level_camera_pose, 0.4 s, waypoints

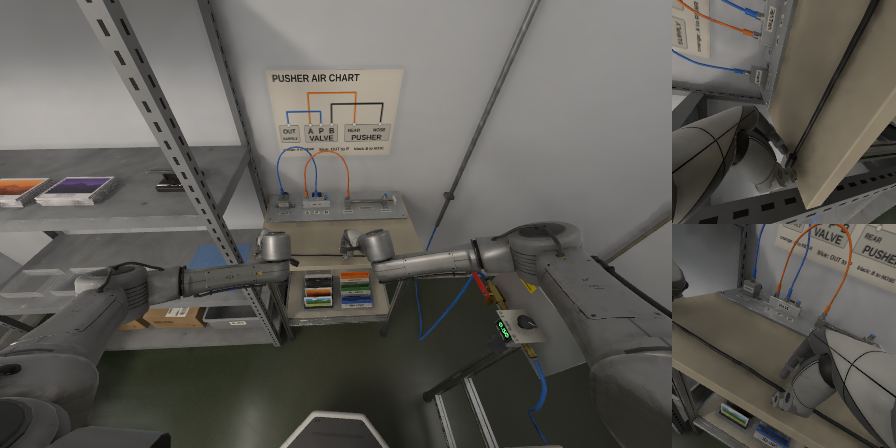R 27 649 513, -29 96 5, -12 -9 99, 12, tips 15 30 134, 16 71 135, 7 47 80, -11 43 71. L -279 653 518, -63 78 1, -2 0 -100, 13, tips 15 -30 134, 16 -71 135, 7 -47 78, -11 -44 71. Base. Head 3 44. Camera 669, 0 70 72, 100 0 0
R507662378471596505488491599012t500500500i500500500m500500500r500500500 L430663380437578501498500400013t500500500i500500500m500500500r500500500 B500500500 E500500

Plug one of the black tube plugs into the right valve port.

R507662378471596505488492599012r500500501 L430664380437578501498500400009t500496500i500504500m500500501 E497496
